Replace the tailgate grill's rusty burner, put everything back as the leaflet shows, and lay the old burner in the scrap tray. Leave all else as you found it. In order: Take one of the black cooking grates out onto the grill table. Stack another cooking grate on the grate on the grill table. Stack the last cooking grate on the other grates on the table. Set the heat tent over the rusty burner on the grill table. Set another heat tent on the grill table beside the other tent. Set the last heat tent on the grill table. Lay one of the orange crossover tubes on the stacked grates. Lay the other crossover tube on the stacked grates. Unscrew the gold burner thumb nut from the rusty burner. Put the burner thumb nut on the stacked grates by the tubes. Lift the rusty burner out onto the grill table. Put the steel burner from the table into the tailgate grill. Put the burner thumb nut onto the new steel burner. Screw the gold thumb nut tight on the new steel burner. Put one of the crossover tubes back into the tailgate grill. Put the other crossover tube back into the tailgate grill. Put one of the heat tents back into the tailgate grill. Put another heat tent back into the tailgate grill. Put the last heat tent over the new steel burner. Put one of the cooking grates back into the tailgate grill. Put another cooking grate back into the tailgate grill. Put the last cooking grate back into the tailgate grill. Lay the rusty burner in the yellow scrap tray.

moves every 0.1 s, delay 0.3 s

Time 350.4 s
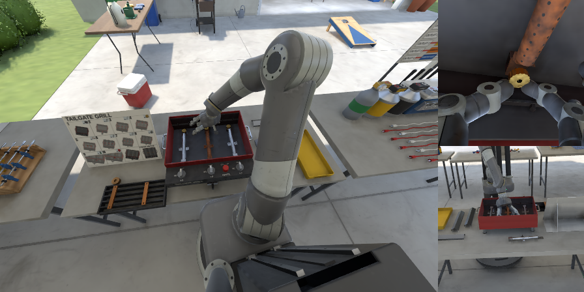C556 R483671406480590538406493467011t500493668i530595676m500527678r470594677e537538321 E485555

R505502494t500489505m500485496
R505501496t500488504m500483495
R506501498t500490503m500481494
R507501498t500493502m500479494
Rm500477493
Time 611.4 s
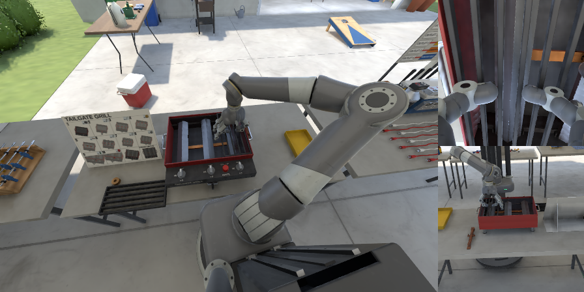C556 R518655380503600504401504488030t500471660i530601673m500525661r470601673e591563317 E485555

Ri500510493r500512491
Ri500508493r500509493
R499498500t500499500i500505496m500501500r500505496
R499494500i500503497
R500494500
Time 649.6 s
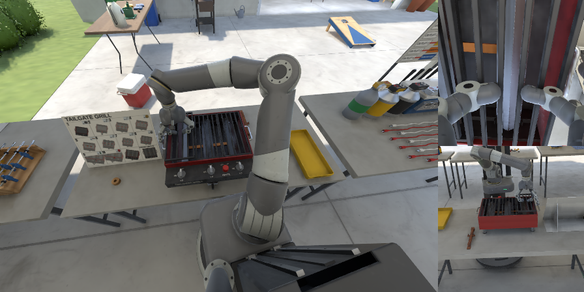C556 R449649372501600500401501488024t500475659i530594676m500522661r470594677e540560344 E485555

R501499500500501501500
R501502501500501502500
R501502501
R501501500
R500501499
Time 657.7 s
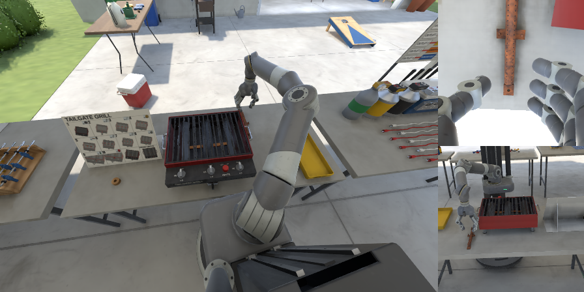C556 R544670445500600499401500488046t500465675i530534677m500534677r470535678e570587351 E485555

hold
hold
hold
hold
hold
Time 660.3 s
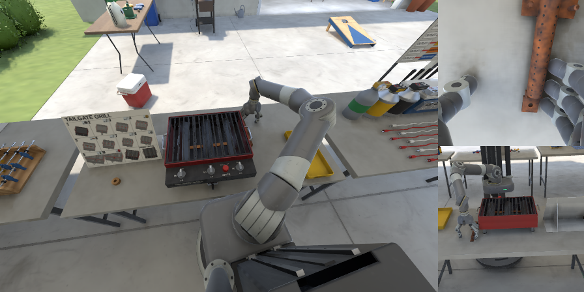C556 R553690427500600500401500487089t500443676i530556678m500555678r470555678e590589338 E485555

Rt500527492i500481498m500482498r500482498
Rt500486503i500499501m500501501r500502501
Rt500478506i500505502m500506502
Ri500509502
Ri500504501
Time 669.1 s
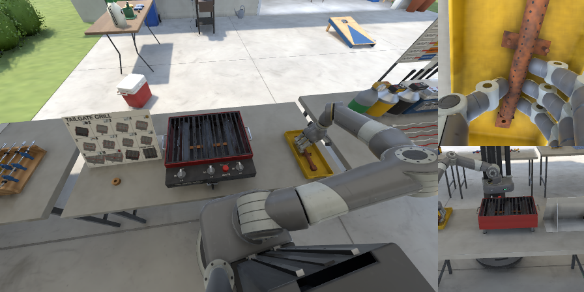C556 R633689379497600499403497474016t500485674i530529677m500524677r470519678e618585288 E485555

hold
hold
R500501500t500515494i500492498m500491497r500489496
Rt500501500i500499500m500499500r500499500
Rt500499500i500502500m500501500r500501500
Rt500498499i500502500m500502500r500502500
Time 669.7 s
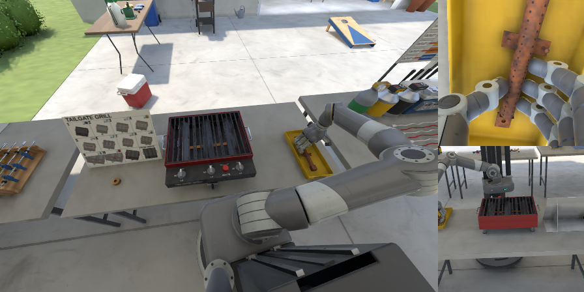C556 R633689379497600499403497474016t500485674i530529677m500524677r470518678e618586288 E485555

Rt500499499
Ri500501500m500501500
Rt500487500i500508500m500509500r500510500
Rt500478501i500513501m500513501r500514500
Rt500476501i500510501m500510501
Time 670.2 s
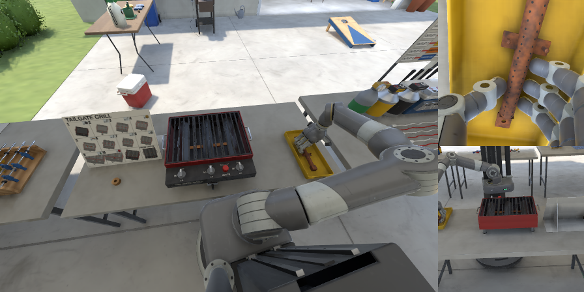C556 R633690379497600499403497474021t500482674i530531677m500526677r470521678e618586288 E485555

Rt500478500i500504500m500504500r500507500
Rt500484500i500498500m500498500
Ri500495500
Rt500495501i500494500
Rt500499501i500495500
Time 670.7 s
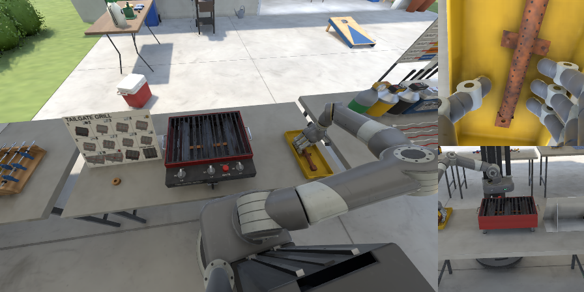C556 R633690379497600499403497474056t500457675i530541678m500536678r470534678e618586288 E485555

Rt500502501
Rt500504501i500498500
Rt500505501
Rt500507501
Rt500508501
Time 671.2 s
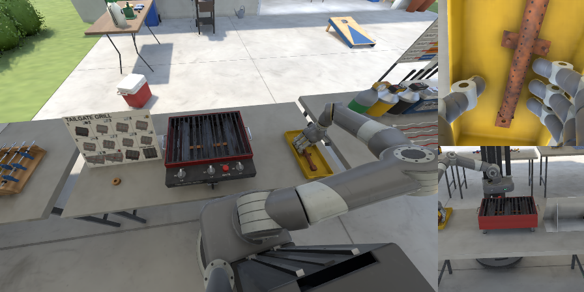C556 R633689379498600499403498474057t500455676i530535678m500534678r470534678e618585288 E485555

R499502499500500501500t500508500
Rt500507500
Rt500506499
R499499500t500503499i500501500m500502500r500502500
R499493500
R500487500t500498500i500503500m500503500r500503500
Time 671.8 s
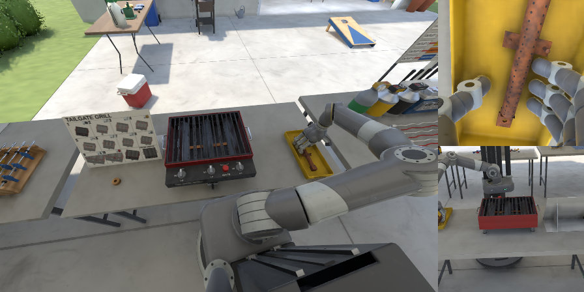C556 R633689379498600500403498474049t500462676i530535678m500534678r470534678e618585288 E485555

R500485500t500496500
R499481501t500491500i500507500m500507500r500507500
R499472501t500486500i500512500m500512500r500512500e494488497
R499465501t500492500i500506500m500506500r500506500
R499463500t500488500i500511500m500511500r500511500
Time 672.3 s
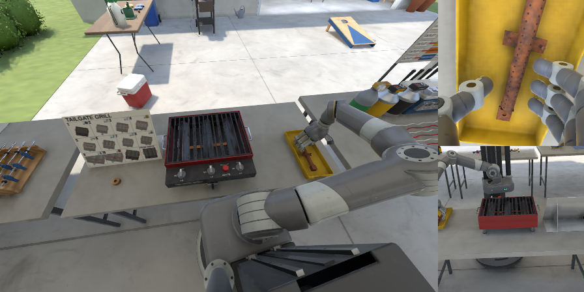C556 R633684379497600499403497474052t500462676i530537678m500537678r470537678e616581287 E485555

R493464499500501500500t500494500i500505500m500505500r500505500
R483467497500503500500t500487500i500512500m500512500r500512500e491480492
R476469497500504499500t500494500i500505500m500505500r500505500
R473470498500504499500t500488500i500512500m500512500r500512500
R472471498499504499500t500494500i500505500m500505500r500505500
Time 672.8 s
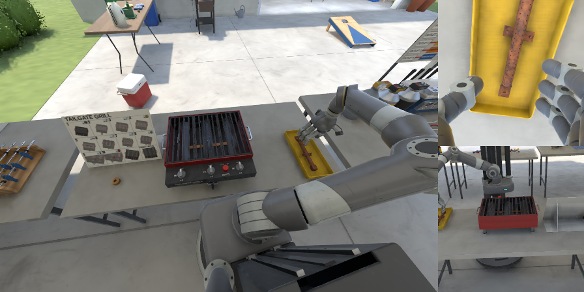C556 R630664379497600500403497475078t500449676i530550678m500550678r470550678e611570284 E485555

R474470498499505499500t500487500i500512500m500512500r500512500e487482495
R474470498500505500500t500494500i500505500m500505500r500505500
R473469497500504500500t500487500i500512500m500512500r500512500
R479476498499503500500t500484500i500517500m500517500r500517500
R490489499t500475500i500523500m500524500r500524500
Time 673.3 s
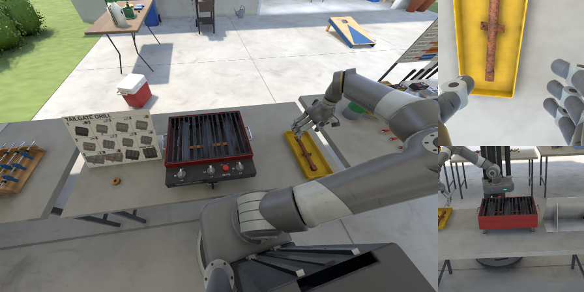C556 R616647378500600500401500484105t500435676i530563678m500563679r470563679e603559280 E485555

Rt500482500i500514500m500517499r500517499
R501501500500500500500t500490500i500510499m500510499r500509499
Rt500495499
Rt500497499i500503500
Rr500501500
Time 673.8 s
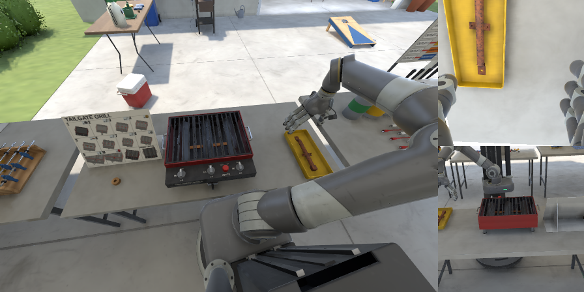C556 R609639377500600500401500488153t500411677i530587678m500588678r470589678e599554279 E485555

hold
hold
hold
hold
hold
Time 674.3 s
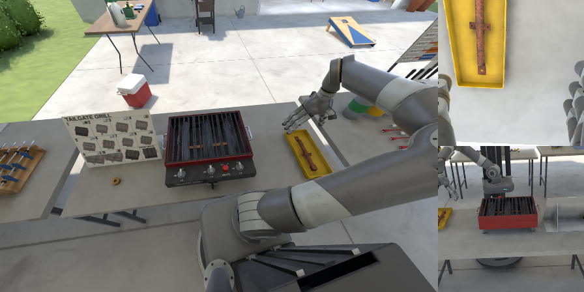C556 R609640377500600500401500488153t500407676i530591678m500591678r470591678e600554279 E485555

hold
hold
hold
hold
hold
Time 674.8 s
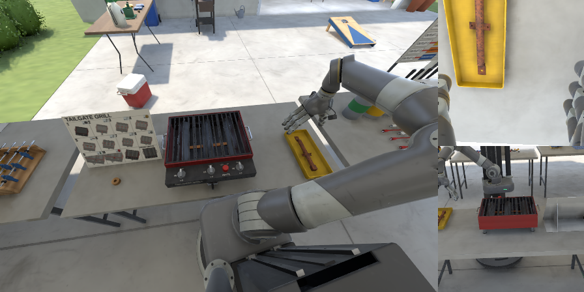C556 R609640377500600500401500488153t500407676i530591678m500591678r470591678e600554279 E485555

hold
hold
hold
hold
hold
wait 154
done
